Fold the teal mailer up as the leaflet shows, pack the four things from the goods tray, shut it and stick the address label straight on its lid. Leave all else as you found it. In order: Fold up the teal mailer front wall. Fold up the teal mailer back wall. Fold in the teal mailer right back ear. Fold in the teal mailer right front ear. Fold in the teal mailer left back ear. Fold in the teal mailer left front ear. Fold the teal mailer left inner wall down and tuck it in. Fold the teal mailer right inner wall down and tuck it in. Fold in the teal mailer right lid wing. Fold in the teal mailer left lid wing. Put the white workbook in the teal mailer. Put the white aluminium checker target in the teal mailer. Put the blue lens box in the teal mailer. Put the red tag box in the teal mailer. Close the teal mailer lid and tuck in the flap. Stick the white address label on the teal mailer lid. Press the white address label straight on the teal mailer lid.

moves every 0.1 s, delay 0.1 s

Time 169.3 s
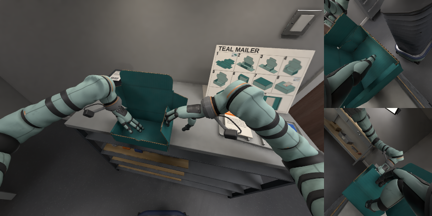C545 R511580306470595506407469519047t513510604i518569605m504569605e601583275 L454601321466594506407465513025t547413563i522379581m504371586e391563280 E500531

R491508501502500508500
R491508502502500508500m500501501
R491509502501500506500m501500501
R491509502i500502500m501500501
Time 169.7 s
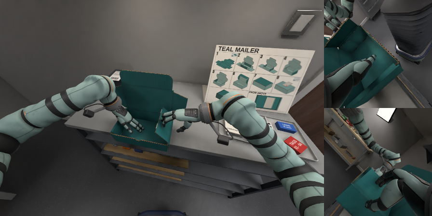C545 R507583307457590509412456518047t513510604i518568605m503570605e598593270 L454601321466594506407465513025t547413563i522379581m504371586e391563280 E500531

R492509501m501500500
R494509500500500498500
R496508500499500496500
R497506500499500496500m500499500
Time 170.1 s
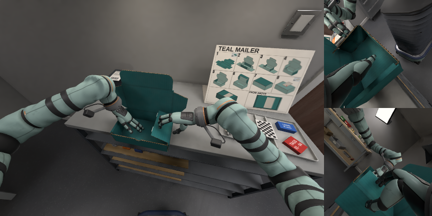C545 R504587307456589509412455518048t513510604i518569605m504570605e596597269 L454601321466594506407465513025t547413563i522379581m504371586e391563280 E500531

R498503500
R499501500500500499500
R499500500m500498500
hold
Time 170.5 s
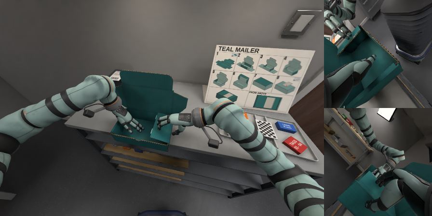C545 R503589307459591508411458518048t513510604i518569605m503570605e595596270 L454601321466594506407465513025t547413563i522379581m504371586e391563280 E500531

hold
R499502500500500499500m500498500
R499504500e496503500
R498505500499500498500m500497500
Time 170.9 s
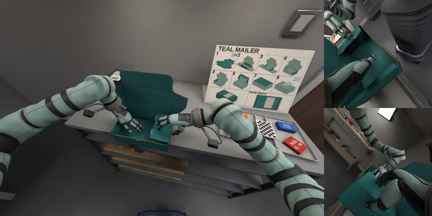C545 R503589307460591508411459518048t513510604i518569605m504570605e595596270 L454601321466594506407465513025t547413563i522379581m504371586e391563280 E500531

R498505501 L496507500
R499503500
hold
R500500500
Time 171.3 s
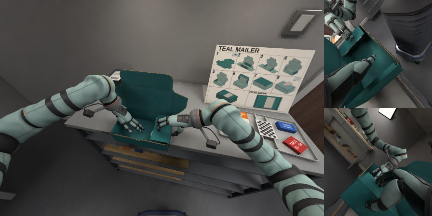C545 R503591307461592508410460518047t513510604i518569605m503569605e595597270 L454601321466594506407465513025t547413563i522379581m504371586e391563280 E500531

hold
hold
R500500500499500497500t500502500i500499500m500497500
R501500500499500495500t500505500i500495500m500495500
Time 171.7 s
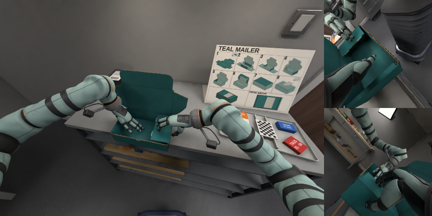C545 R503591307461592507410461518047t513510604i518569605m503569605e595597269 L454601321466594506407465513025t547413563i522379581m504371586e391563280 E500531

R501501500499500494500m500499500
R500501500499500494500t500505500i500495500m500501500 Lm500518515
R500501500499500494500t500506499i500496499m500497499
R500502500499500494500
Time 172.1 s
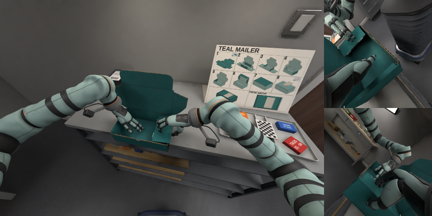C545 R504592307470595506407469519040t513514605i518566606m504568605e595593273 L454601321466594506407465513025t547413563i522379581m504371586e391563280 E500531

R500503500498500494500t500505499i500495499m500496499
R500503500498500494500i500495500m500496500
R500504500499500494500i500495500
R500505500499500494500
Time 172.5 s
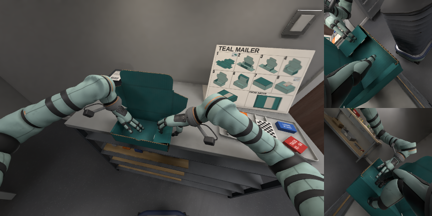C545 R504593307478597504404478519035t513518604i518564605m504566605e595589276 L454601321466594506407465513025t547413563i522379581m504371585e392563280 E500531

hold
hold
hold
hold
R500500499499500497500 Lm501518515
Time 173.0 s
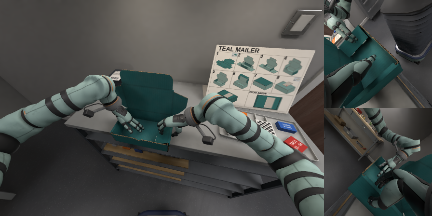C545 R504594307482598503404482519032t513519604i518563605m504564605e595588277 L454601321466594506407465513025t547413563i522379581m504371585e392563280 E500531

R500499499499500494500
R500499500499500494500t500502500
R501498500499500494500t500504500i500495500m500497500
R501498499499500494500t500503500
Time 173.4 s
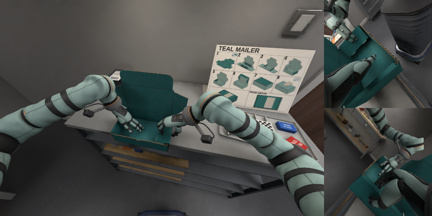C545 R505594307488599502403488520031t513520603i518563605m504564605e594584280 L454601321466594506407465513025t547413563i522379581m504371585e392563280 E500531

R501498499499500494500i500495499e495493506
Lm500519516
R501499500499500499500t500501500m500497499
Rt500502500i500494499m500496499
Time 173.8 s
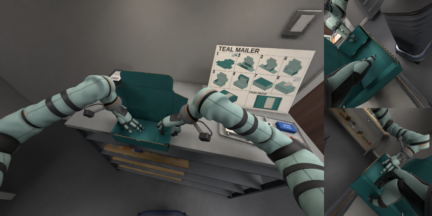C545 R505594307496600501402496520028t513522604i518562605m503564605e593581282 L454601321466594506407465513025t547413563i522379581m504371585e392563280 E500531

hold
hold
R501501500
R501503500500500499500 Lm501519517
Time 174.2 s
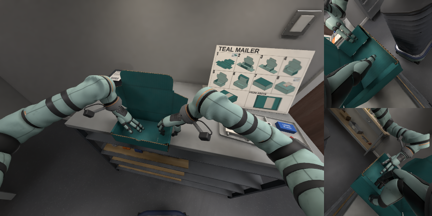C545 R506594307496600500402496520026t513523604i518561605m503563605e593581283 L454601321466594506407465513025t547413563i522379581m504371585e392563280 E500531

R502504501
R502504501
R503504501500500499500t500502500i499495500m500497500
R500499500500500500500
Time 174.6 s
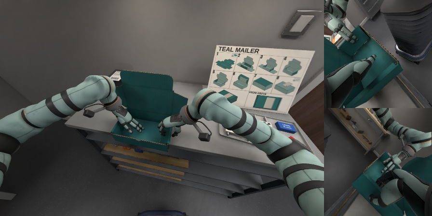C545 R506596307497600500402497520024t513524604i518560605m504561605e593582282 L454601321466594506407465513025t547413563i522379581m504371586e392563280 E500531

hold
Rt500502500i500495499m500497500 Lm501519516
Rt500502500i500495499m500497500
Rt500502499i500495499 Lm500519515
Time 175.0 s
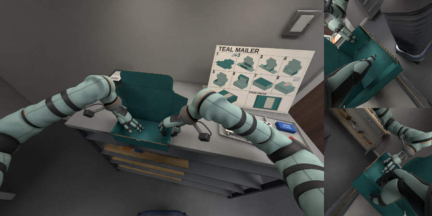C545 R506596307497600500402497520021t513526604i518558605m504559605e593581282 L454601321466594506407465513025t547413563i522379581m504371586e392563280 E500531

Rt500503499i500494499m500497499
Rt500504499i500494499m500496499
R500499500500500501500t500504499i500493499
R501499500501500503500t500505499i499493498m500496499
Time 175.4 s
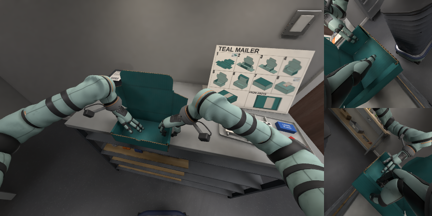C545 R506596307497600500402497520018t513527603i518557605m504558605e593581282 L454601321466594506407465513025t547413563i522379581m504371585e392563280 E500531

R502500500501500505500t500507498i499492498m500496499
R503500500501500507500t500508498i499492498m500496499
R503500500502500508500t500508498i500491498m500496499
R503501500502500507500t500508497i500490497m500495498
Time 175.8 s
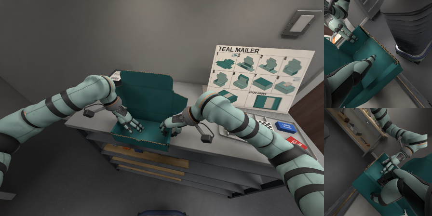C545 R506596307490599501403490520014t513529603i518556605m503556605e595585279 L454601321466594506407465513025t547413563i522379581m504371585e392563280 E500531

R503501500501500507500t501509497i499488497m500493498
R503501501501500508500t501509497i499487496 Lm501519516
R503501501502500507500t501510497i499486496m500492498
R503501501502500504500i499485495m500492497
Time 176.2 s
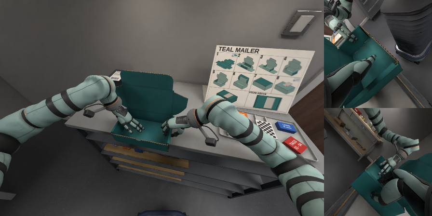C545 R507596307478598503404478519013t514531602i518556606m503557605e597591274 L454601321466594506407465513025t547413563i522379581m503371585e392563280 E500531

R503501501501500502500t500511497m500491497
Rt500511496i499483494m501490496
R502501501t500512495 Lm501520517
hold
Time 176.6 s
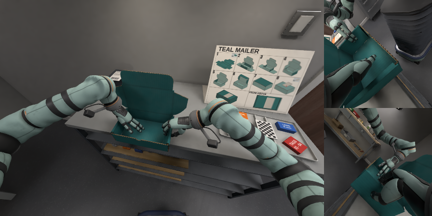C545 R507596308474597505405474518012t514532603i517556606m504557606e598593272 L454601321466594506407465513025t547413563i522379581m503371585e392563280 E500531

Rt501514494i500481493m500489495
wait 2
Rt501516493i498479492m500488495
Lm501520518
Rt501518492i498478491m500487495
hold
R502501501500501501500t501519491i499477490
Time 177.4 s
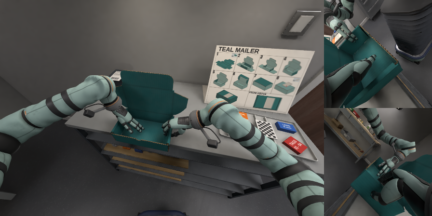C545 R507596308474597505405474519012t514532602i518556606m503557605e598593272 L454601321466594506407465513025t547413563i522379581m504371586e392563280 E500531

R503501501500501503500t502520490i498476490m501486494 Lm501519516
R503501501501500504500
R503501499501500505500t501522489i491476489
R504501498501499506500
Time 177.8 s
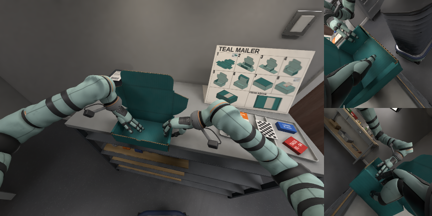C545 R507596308470595506407469519011t516532602i526555605m505556605e598595270 L455601321466594506407465513025t547413563i522379581m504371586e392563280 E500531

R504500499502499507500 Lm500519516
R503500499502500507500
R503500499502500506500i493475488m499486493e498513488
R503499499501499506500 Lm500519515
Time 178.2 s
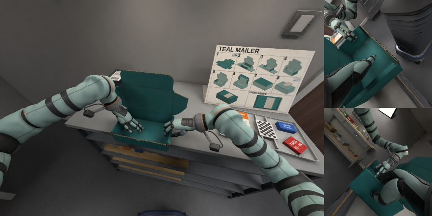C545 R507596308461592508410460519011t515533602i524556606m505556606e598599265 L454601321466594506407465513025t547413563i522379581m504371586e392563280 E500531

R503499500501499507500
R503499501502500506500t504520491i499474489m501484493 Lm501520515
R503498501501500505500
R502498500 Lm502521516
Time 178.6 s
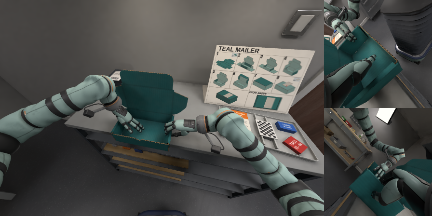C545 R508596307454588509413453517011t513533602i516556606m502557606e597603261 L454601321466594506407465513025t547413563i522379581m503371585e392563280 E500531

hold
R502498500501501501500
hold
hold
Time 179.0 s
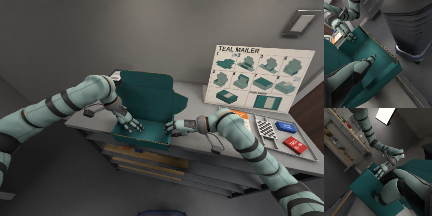C545 R508596307453588509414452517011t513533602i516556606m503557606e597604260 L454601321466594506407465513025t547413563i522379581m503371585e392563280 E500531

R500499500500500500500 Lm502521517
hold
hold
Lm502521517
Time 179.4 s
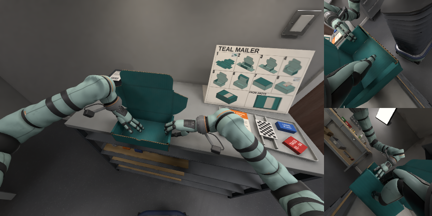C545 R507596307453588509414452517010t513533602i516555606m503556606e597604260 L454601321466594506407465513025t547413563i522379581m503371585e392563280 E500531

R500499500500500500500
Lm502521518
hold
hold
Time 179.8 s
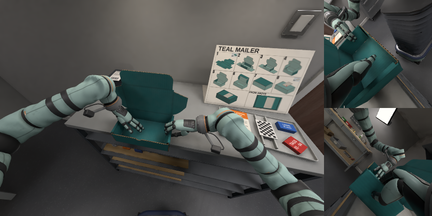C545 R507596307454588509413453516010t513533602i516555606m503555606e597603261 L454601321466594506407465513025t547413563i522379581m504371586e392563280 E500531

Rt503518492i500478490m501487493 Lm502520517
Rt501508497i500490497m501494497
Rt501500500i501500500m500501500
Rt501499500i502501500
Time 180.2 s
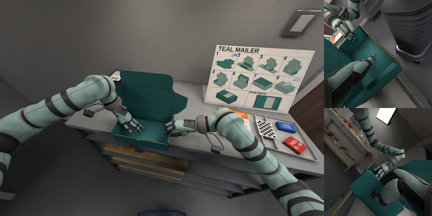C545 R507596307454588509413453516011t512532602i515555605m503556606e597603261 L454601321466594506407465513025t547413563i522379581m504371586e392563280 E500531

Rt500498500i501501500m500501500 Lm502519516
Rt500498500i500501500m500501500
Rt500496501i500503500m500503500
Rt500491502i501503499m500503499
Rt500491502
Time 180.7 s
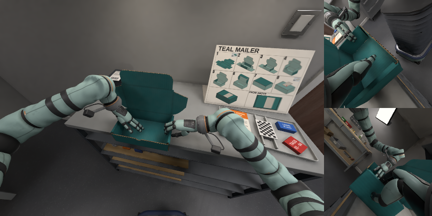C545 R507596307453588509414452517017t512530602i516559606m503559606e597604260 L454601321466594506407465513025t547413563i522379581m504371586e391563280 E500531

Rm501499498
Rt500496501i501498500m501498499 Lm501518515
R499499500499500498500i501497500
R498499500499501495500m501497500
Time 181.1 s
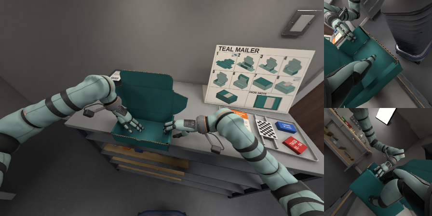C545 R507596307453588509414452517028t512521604i517562605m503562605e597604260 L454601321466594506407465513025t547413563i522379581m504371586e391563280 E500531

R497500501498501492500
R495500501498500489500i500497500m500497500
R495501500497500487500
R496502500497500486500
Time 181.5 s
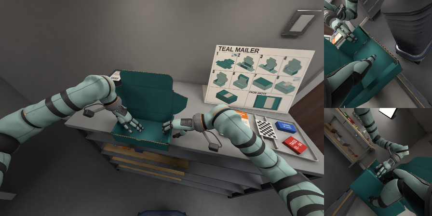C545 R506597308464593507409463518028t512520605i518560605m504560605e597598266 L454601321466594506407465513025t547413563i522379581m503371586e391563280 E500531

R497502501497500486500m500498499
R498502501497500486500
R498502500497500486500 Lm502518514
R498502500497500487500
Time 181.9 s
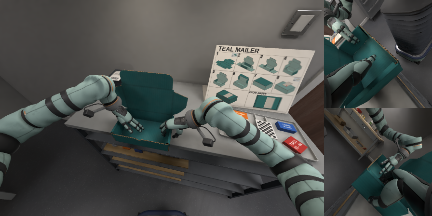C545 R506598308484599503403484520026t512520605i518559605m504558605e595589276 L454601321466594506407465513025t547413563i522379581m504371586e391563280 E500531

R498502500498500489500i500500499m500500501
R499502500499500491500
R500501500499500495500m499500501
Lm501518515
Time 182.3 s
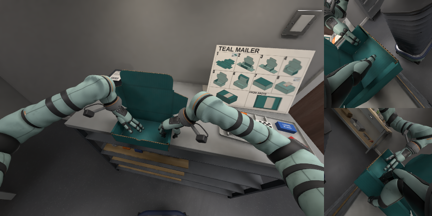C545 R506600308502600500402502520027t512520605i518559605m504559605e593581283 L454601321466594506407465513025t547413563i522379581m504371585e392563280 E500531

hold
Ri500499501 Lm501518516
Rt500501500i500502501
Rt500505500 Lm502518516
R501500500500500502500m501499500 Lm502519516
R502500499t500505500e501509495
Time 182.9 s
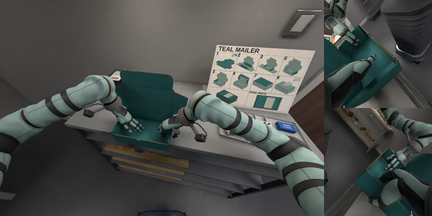C545 R506600308503600499402503520027t512521605i518561606m503560606e592580283 L454601321466594506407465513025t547413563i522379581m503371585e392563280 E500531

R502500499500500502500t500504500 Lm502519517
Rt500504500
R500500500500500501500t500504500m500498499
Rt500504500
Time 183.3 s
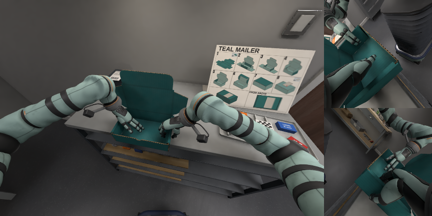C545 R507600308500600499402500520022t512527605i518562606m504561606e593583282 L454601321466594506407465513025t547413563i522379581m504371586e392563280 E500531

Rt500502499i500497499 Lm501518515
Rt502515494i499488497m500493498
Rt504527486i499480494m500488496
Rt505533482i499476492m500485495 Lm501518515
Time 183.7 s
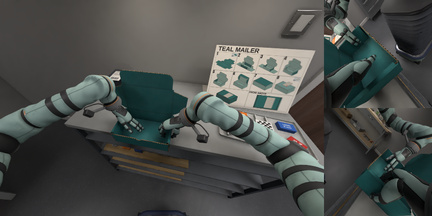C545 R506600308499600499402500520019t513529604i518561605m504561605e593583281 L454601321466594506407465513025t547413563i522379581m504371586e391563280 E500531

Rm500487496
hold
Rt504530482i499484493m501492497
R498498500t504529483i499485494m501493498
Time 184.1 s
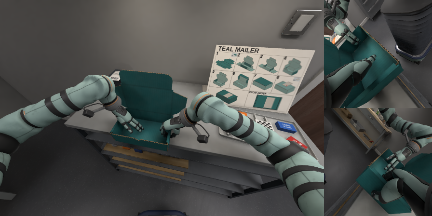C545 R507600308499600499402500520004t513535602i518551603m503552603e593583281 L454600321466594506407465513024t547413563i522379581m504372587e391563280 E500531

hold
Rt504528483 L496507499m501516513
Rm500492497
Lm502515513
R497499500500500499500
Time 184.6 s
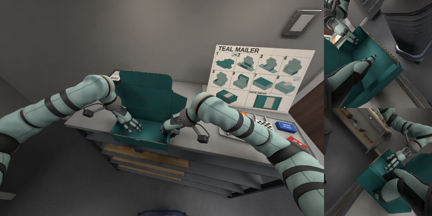C545 R507600308499600499402500520004t513536602i517552604m504552604e593583281 L454600321466594506407465513024t547413563i522379581m503372587e391563280 E500531

R497499500500500497500
R497500500499500495500 Lm502515512
R497501501499500494500 Lm502514512
R497501501499500494500
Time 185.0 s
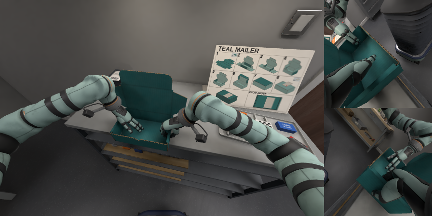C545 R507600308505600498402505520004t513536603i517551604m504552604e592581283 L454601321465594506407465513024t547413563i522379581m503372587e391563280 E500531

R496502501498500493500
R497502501498500494500
R497502500499500496500
Lm502513512
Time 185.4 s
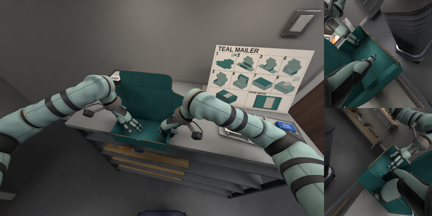C545 R507600308513599497403513520004t513535603i516551603m504552603e589577286 L454601321465594506407465513024t547413563i522379581m503372586e391563280 E500531

hold
hold
R499499500t503529483i501486495m500493496
Lm502513512
hold
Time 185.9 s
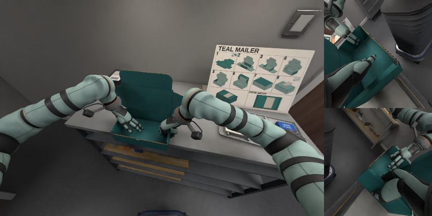C545 R507600308514599497403514519004t513535603i518551604m504552603e589576287 L454601321465594506407465513025t547413563i522379581m504372586e391563280 E500531

Lm502513512
hold
R499499500
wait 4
Lm502513511
hold
Rt503528483i498486494m500491496
Rt502522489i498490496m500493497 Lm502513512
Rt500508497i499496499m500498499 Lm502514513
R500499500t500499500i501500500m500501500
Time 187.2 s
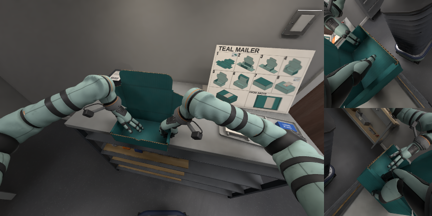C545 R507600308514599496403514520004t513535603i518551604m504552603e589576287 L454601321465594506407465513025t547413563i522379581m504371585e391563280 E500531

R500499500t500499500i501501500 Lm502513513
Rt500499499i501502500m500502500
Rt500499499i501503500m500503500
Rt500493500i500506501m500506501 Lm502512512
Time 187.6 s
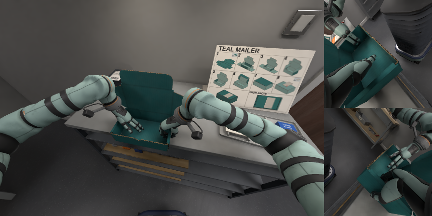C545 R507600308514599496403515519009t513532603i519553604m504554603e590576287 L454601321465594506407465513025t547413563i522379581m504371586e391563280 E500531

Rt500488501i499507501 Lm502513512
Ri499505501m500503502 Lm502514512
Ri499501500m500500501
Ri499499500 Lm502512511
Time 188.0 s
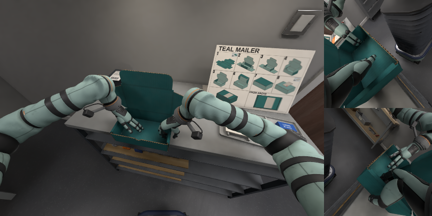C545 R507600308514599496403515519026t513521604i519560605m504559605e590576287 L454601321465594506407465513025t547413563i522379581m504371586e391563280 E500531

Lm502513512
hold
R499500500
R498500500
R498500500500500499500 Lm501513512
hold
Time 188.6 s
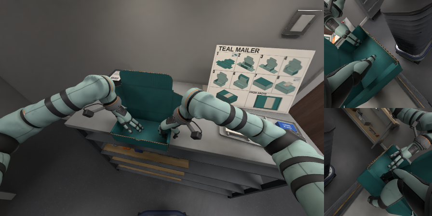C545 R507600308514599496403515519026t513520604i518559605m504558605e589576287 L454601321465594506407465513025t547413563i522379581m504371585e391563280 E500531

hold
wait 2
R501499499
hold
R501499500
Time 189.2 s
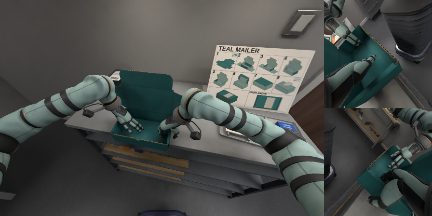C545 R507600308515599496403515519026t513520604i518559605m504558605e589576287 L454601321465594506407465513025t547413563i522379581m504371585e391563280 E500531

hold
hold
R500491500500500503500t500496500i500504500m500504500
R501482500501500506500t500491500i500509500m500510500
R502475499502500509500t500486500i500514500m500515500
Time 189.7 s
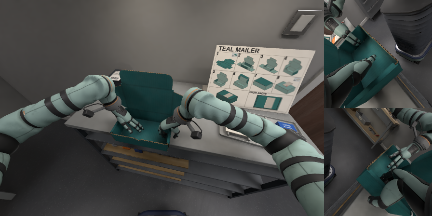C545 R507599308513599496403514520028t513519604i518560605m504559605e590575287 L454601321465594506407465513025t547413563i522379581m504371585e391563280 E500531

R502472499503499512500t500483500i500517500m500517500
R507475500503499514500t500481500i500518500m500518500
R513479500502499515500t500482499i500515499m500517500e517514484
R519484501502499515500i500510499
